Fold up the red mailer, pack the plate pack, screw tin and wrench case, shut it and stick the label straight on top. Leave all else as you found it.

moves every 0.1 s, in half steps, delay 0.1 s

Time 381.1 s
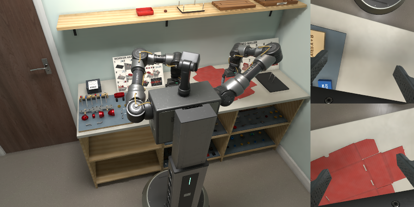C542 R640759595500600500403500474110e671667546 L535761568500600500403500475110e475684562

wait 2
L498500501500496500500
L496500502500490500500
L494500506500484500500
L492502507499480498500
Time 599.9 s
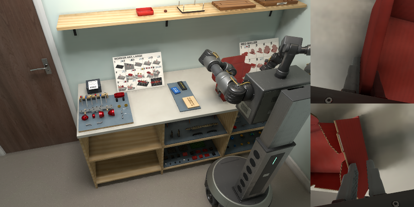C542 R717781640462593502590537522018e798698617 L638809622496596528597498523009e592705598

R466490492511506508500
R466494492511504508510
R464498493509504509500
R468500495507504508510
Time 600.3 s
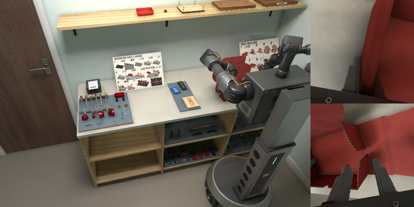C542 R709778639457589512589540522038e796698618 L638809622494596527597500524009e594705599

R473502497506504506500
R477504496506502506508
R480504497502502508500
R482502496500502509507
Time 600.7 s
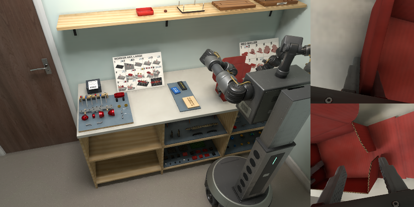C542 R704778638454587517588543522056e795700619 L638809622494596527597500524009e593705599

R482504496500502509500
R480508493499500510506
R480512493498500508500
R479512495499500507500
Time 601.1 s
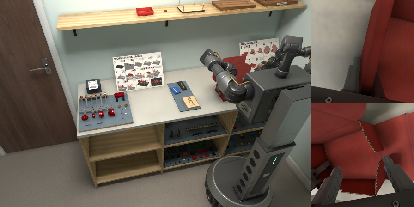C542 R699779637448584517585548521069e795703620 L638809622494596527597500524009e593705599

R479516495
R479518495500500504507
R481520495
R483518494
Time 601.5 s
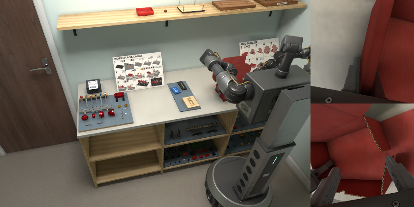C542 R695782636445582517583552520076e793706621 L638809622494596527597499524009e593705599

R484520493499500498500e478504514
R485518494501500497500
R489512497501500497500
hold
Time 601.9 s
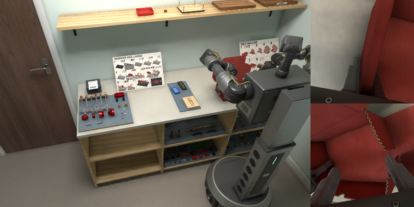C542 R691787634446582517583551521076e788708624 L638809622494596527597499524009e593705599

hold
hold
R508492502500500500496
R516484505500500500489
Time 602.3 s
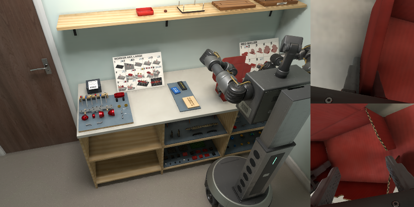C542 R692787634446583517584551520076e788708624 L638809622494596527597499524009e593705599

R527478508497500499500
R537476509495498498492
R550478516491494496500
R559484520487492493495
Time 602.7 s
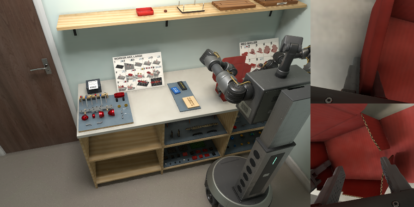C542 R697783636446583515584551520060e793706621 L638809622494596527597499524009e593705599

R566490521484490491500
R567494518484490491500
R563502520481490490500e515484490
R557512516481490490495
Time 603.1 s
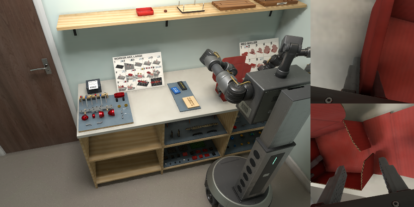C542 R710780640450587503585548520055e800702616 L638809622494596527597499524009e593705599

R552522515482490492500
R551530513482490492500
R545536512484492493500
R539542513487492493496
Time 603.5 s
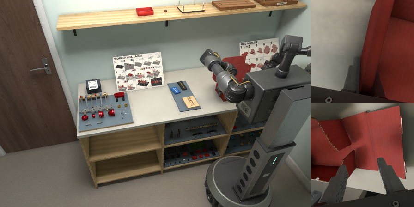C542 R722784642456589487586546520050e800702616 L638809622494596527597499524009e593705599

R531550510490494494500
R524556510492496498500
R516558505495496498500
R509554504496498497500e483520514
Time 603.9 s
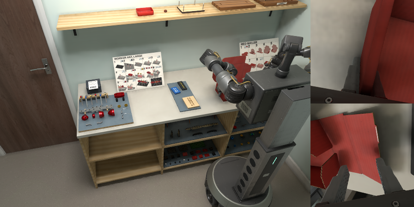C542 R729796645459588477587545520046e796707619 L638809622494596527597499524009e593705599

R501542502
R495526498
R489510497
R484500495500500500496
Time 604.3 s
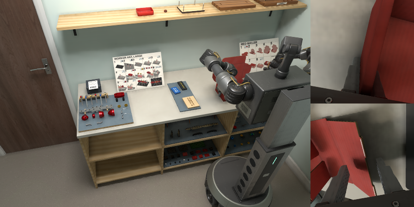C542 R730803645460589476587545520046e793709621 L638809622494596527597499524009e593705599

R482492496
R485488497500500500490
R489488497
R489488497500500500484
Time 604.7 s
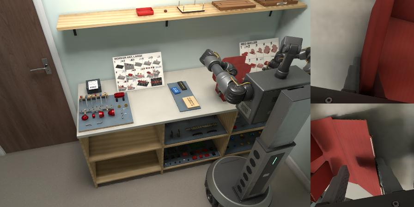C542 R726802644460589476587544520046e792709621 L638809622494596527597499524009e593705599

R486488496
R484486495500500500492
R484486495
R484488495500500500492
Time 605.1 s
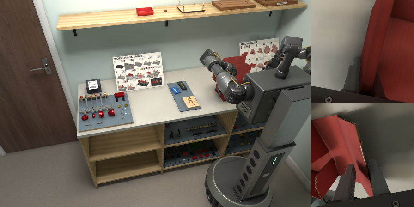C542 R724799643460589476587544520022e792708622 L638809622494596527597499524009e593705599

R485492497
R487494498
R493496499
hold
